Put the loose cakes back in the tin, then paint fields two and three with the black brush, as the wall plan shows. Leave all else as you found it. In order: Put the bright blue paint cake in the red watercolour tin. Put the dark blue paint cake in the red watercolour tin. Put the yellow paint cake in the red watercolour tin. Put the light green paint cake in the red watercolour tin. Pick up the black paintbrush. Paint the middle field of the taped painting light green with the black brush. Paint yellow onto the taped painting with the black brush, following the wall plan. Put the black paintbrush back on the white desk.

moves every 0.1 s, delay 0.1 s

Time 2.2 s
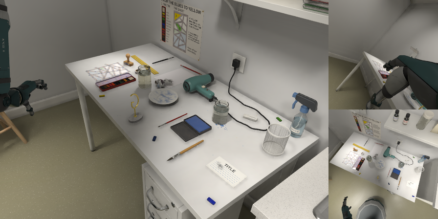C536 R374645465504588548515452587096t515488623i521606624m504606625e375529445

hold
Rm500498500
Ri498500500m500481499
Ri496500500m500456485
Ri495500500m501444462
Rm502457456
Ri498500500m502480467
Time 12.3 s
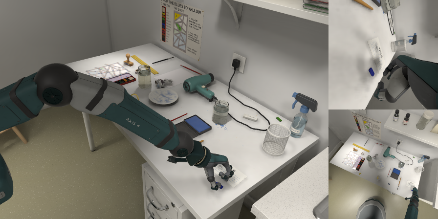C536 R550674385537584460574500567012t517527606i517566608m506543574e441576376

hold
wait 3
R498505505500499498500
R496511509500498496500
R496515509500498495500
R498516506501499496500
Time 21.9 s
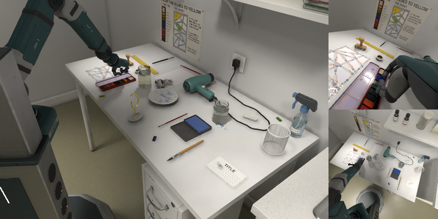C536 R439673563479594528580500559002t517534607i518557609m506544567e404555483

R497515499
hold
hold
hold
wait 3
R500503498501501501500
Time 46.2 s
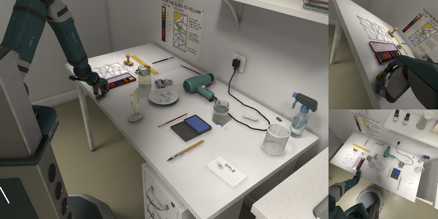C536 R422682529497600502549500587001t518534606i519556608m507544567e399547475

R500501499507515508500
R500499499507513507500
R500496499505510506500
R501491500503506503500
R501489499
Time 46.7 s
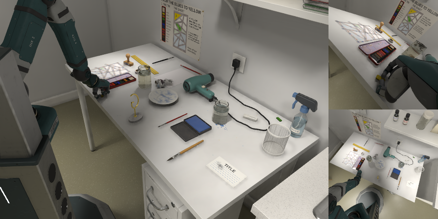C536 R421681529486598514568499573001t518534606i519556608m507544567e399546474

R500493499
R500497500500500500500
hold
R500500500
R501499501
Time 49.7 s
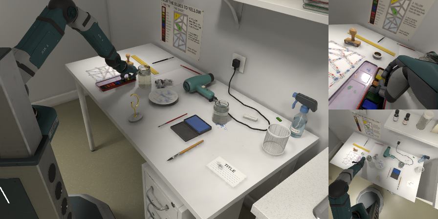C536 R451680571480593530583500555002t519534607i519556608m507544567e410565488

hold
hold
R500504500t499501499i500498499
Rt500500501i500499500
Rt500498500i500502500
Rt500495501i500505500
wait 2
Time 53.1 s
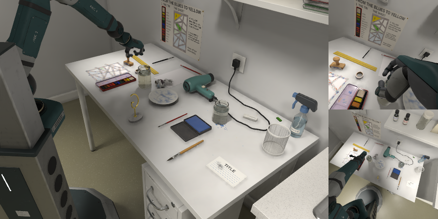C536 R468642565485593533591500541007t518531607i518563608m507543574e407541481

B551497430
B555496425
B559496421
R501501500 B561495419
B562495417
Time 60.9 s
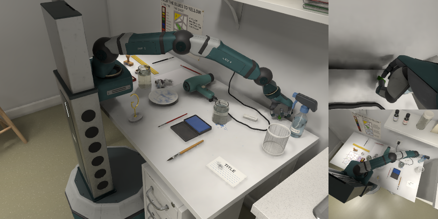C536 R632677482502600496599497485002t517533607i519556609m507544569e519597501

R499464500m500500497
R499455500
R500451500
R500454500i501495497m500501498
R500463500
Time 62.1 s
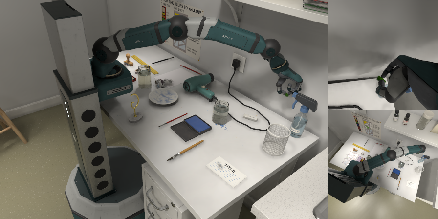C536 R631648482502600496599497485002t517533607i519556609m507545565e515584502

B482500508
B468500513
B457499517
B447499522
R500499501500499500500 B440499525
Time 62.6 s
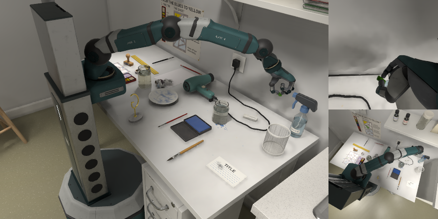C536 R623648483502600496599497489002t517533607i519556609m507545565e505584499

B435499526
B434498529
B436498529
R500500501500500500500 B440499526
B447499521
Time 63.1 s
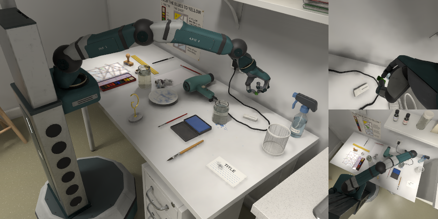C536 R595648484503600496600497501002t517533607i519556609m507545565e475584486

B456499519
R501500500 B468500514
B482500507
hold
hold
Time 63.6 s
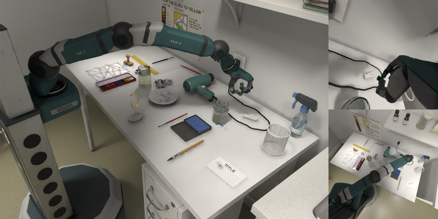C536 R581648482503600496600497505002t517533607i519556609m507545565e464584479

R500501501
hold
hold
hold
hold
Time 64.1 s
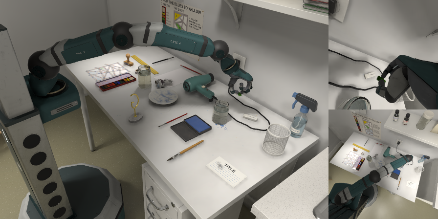C536 R582648483503600496600497505002t517533607i519556609m507545565e464584480

hold
R498489502
R494480505
R479482514501500500500
R463493523502499500500
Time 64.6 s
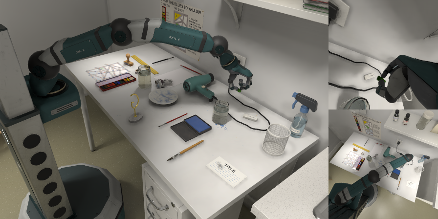C536 R578643485503600497600497506002t517533607i519556609m507545565e460576481

R453498528502499500500
R452499529503499501500
R453499529503498501500
R453500529502498501500
R453500530502498501500
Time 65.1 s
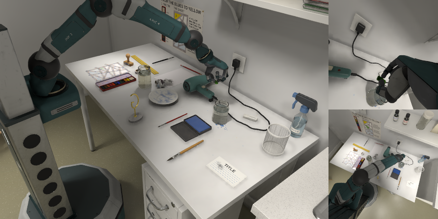C536 R553642500504600501600496508002t517533607i519556609m507545565e443553485

R453501530503498502500
R453501530503497502500
R453500529502497502500
R454500529502496501500
R454501530502496501500
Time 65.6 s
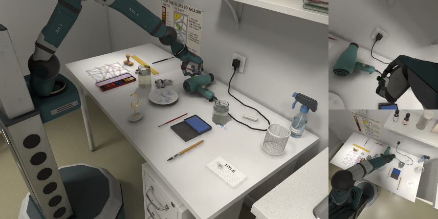C536 R529642514503600506599496514002t517533607i519556609m507545565e428541489

R454501531503496502500
R454500532503495502500
R455500532503495502500
R455501531502494502500
R454501531502494502500
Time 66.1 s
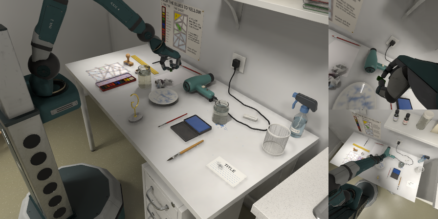C536 R505643529500599510598497522002t517533607i519556609m507545565e414535491

R454501532503493501500
R454500532503493501500
R455500532502492502500
R454500533502492502500
R453500534502491502500
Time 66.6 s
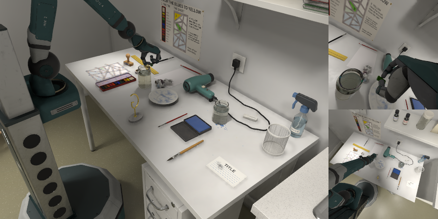C536 R481643544497599514594498535002t517533607i519556609m507545565e402531490

R452500533502491502500
R452500533502490503500
R452502533502490503500
R452505533502490502500
R456514530502490502500
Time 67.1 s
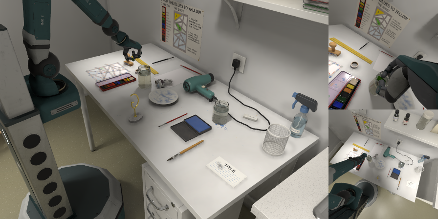C536 R456644559491598517586499551002t517533607i519556609m507545565e394530490

R461525526502491502500
R472539519501494502500
R483548512501497501500
R492552506
R498550502
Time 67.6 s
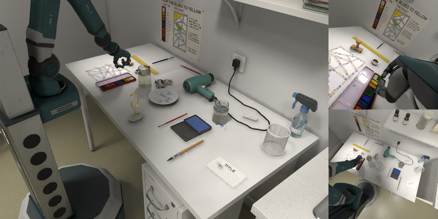C536 R444664567487598517581500559002t517533607i519556609m507545565e404535506

R500541500500500500500
R500529500
R500515500
hold
hold
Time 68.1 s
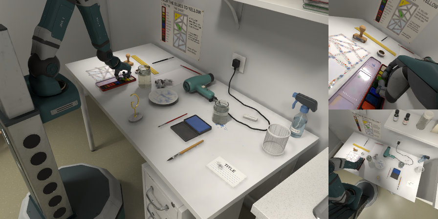C536 R444677567487598517581500559002t517533607i519556609m507545565e413543517

hold
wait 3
R502504500501501500500
R503508501501502501500
R502509501501502501500
R501507501
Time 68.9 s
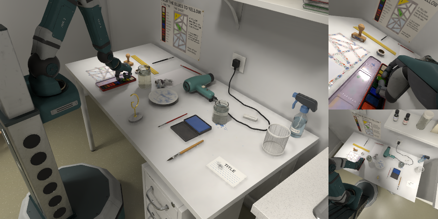C536 R445680567487597519582500557002t517533607i519556609m507545565e414545518

R501506500
R501506500
hold
R500505500
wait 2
Rt500503499i500498500
Rt500500501i500499500
Rt500498500i500502500
R500504501t500495502i500504500
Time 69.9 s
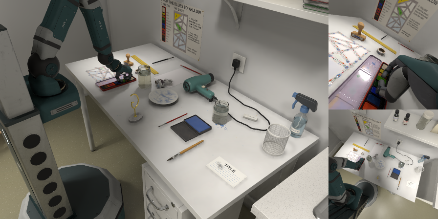C536 R445681567487597519582500557002t518533607i519556608m507545565e415546520

Rt500495501i500504500
Rt500495501
Rt500495501i500503500
hold
R500497500t500495502i499503500
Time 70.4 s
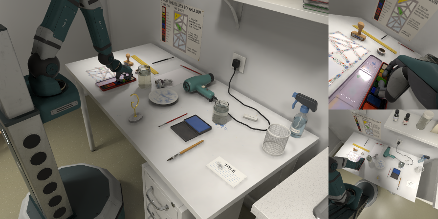C536 R445681568487597519582500557008t518530605i519560607m507545565e416546520

R500487500i499502501
R500478500t500499502i499503501m500500502
R500476500t500504499i500501500m500499505
R501483500t500505499i500501500m500499507
R501492501
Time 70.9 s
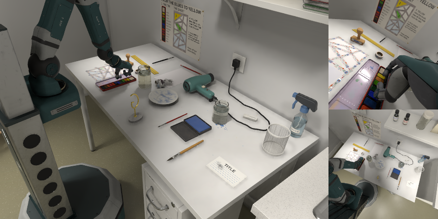C536 R445673568487597519582500557011t518528607i518563608m507544568e410540513

R500498500m499500505
hold
hold
Rm500500501
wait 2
R498508500500499500500
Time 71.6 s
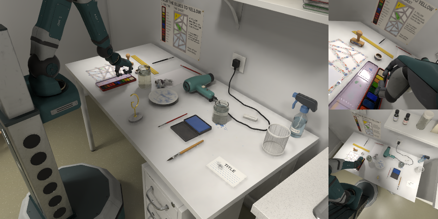C536 R445672568487597519582500557008t518531606i518563608m506543574e410540512

R497516499499498499500
R497518499499498499500
R497515499499498500500
R498512499
R499510499
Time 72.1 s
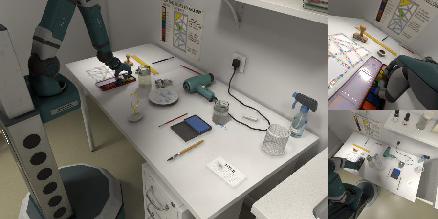C536 R444679567487598517581500559008t518531606i518563608m506543574e414544518

hold
R500502500
hold
hold
hold
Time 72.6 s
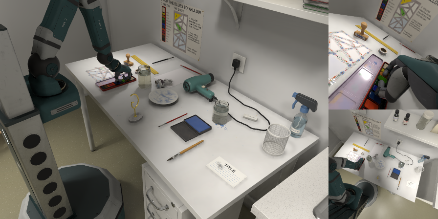C536 R444681567487598517581500559008t518531606i518563608m506543574e415545519

Rt500505500i500495500
hold
hold
Ri501495500
Ri501495500
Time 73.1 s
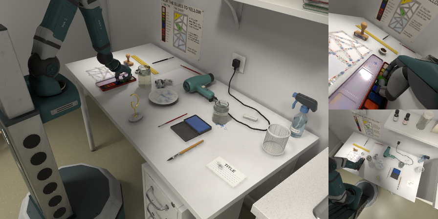C536 R444681567487598517581500559000t518535606i518559608m506543574e415545519

Rt500501500i501495500
Rt500496500i501495500
Rt500499500i500499500
Rt500501499i500498499m500500498
Rm500500497
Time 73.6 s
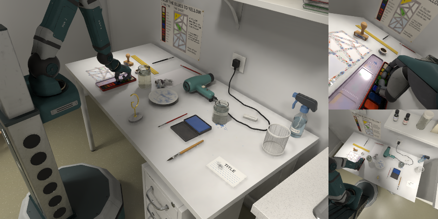C536 R444681567487598517581500559000t518535606i519553608m506543574e415545520

Rm500500497
Rt500502500m500500497
Rt500500501i500500501m500500501
Rt500504501i500499501m500500503
Rt500504501m500500504
Rt500504500
R500500500500500500500t500502500
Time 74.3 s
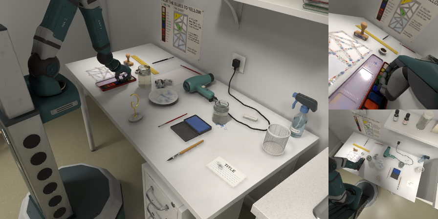C536 R444681567487598517581500559000t518540606i519552608m506543574e415545519

Rt500502499i500497498m500500499
Rt500503498i501496497m500500497
Ri501495497
Ri501496498m500500497
R500497499m500500497
R500487499m500500497
R501478499m500500497
R501476499m500500497
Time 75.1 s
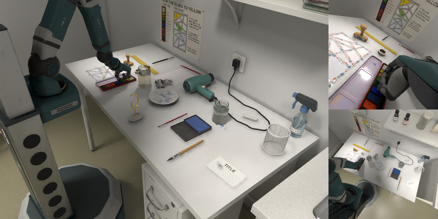C536 R444676567487598517581500559000t518540606i520551607m506543568e412542516

R501480500m500500497
R500488500500500500500
R500496500m500501498
hold
hold
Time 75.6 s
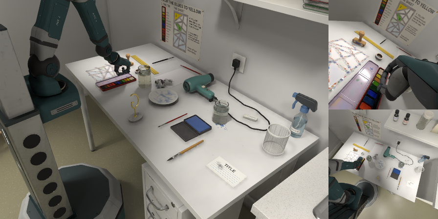C536 R444671567487598517581500559000t518540606i520551607m506544565e408539511

hold
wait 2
R500489500
R500477500
R500465500
R500457500
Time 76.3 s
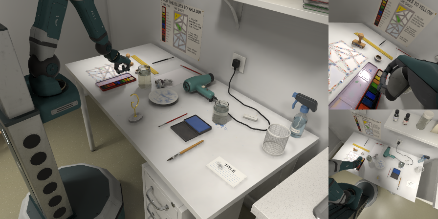C536 R444664567487598517581500559000t518540606i520551607m506544565e403535504

R500452500
R500453500
R500463501
R500475501
R500487501
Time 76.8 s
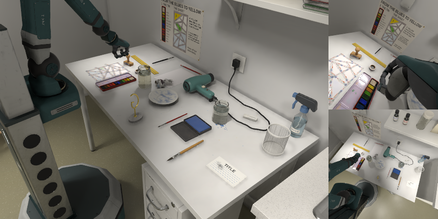C536 R444642567488598517581500559000t518540606i520551607m506544565e390529488

hold
hold
hold
B502500496
B508500487
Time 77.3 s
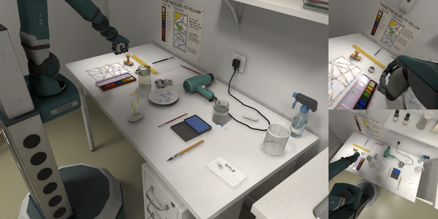C536 R444640567487598517581500559000t518540606i520551607m506544565e390529488

B517500472
B526499456
R501501500 B534498443
B540498434
R501500500 B544497428
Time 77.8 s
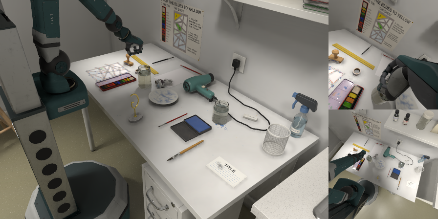C536 R470640563490598519589500545000t518540606i520551607m506544565e404529494

R501500500 B546497423
R501500499 B547496424
B545497428
B541497434
B535498443
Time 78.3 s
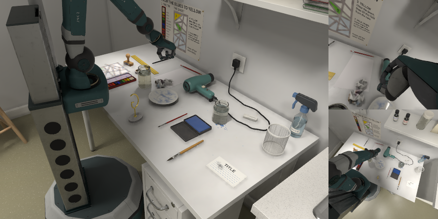C536 R510641548495598520598500520000t518540606i520551607m506544565e428529499

B528498454
R499499500 B520499469
B511499484
R499499501
hold
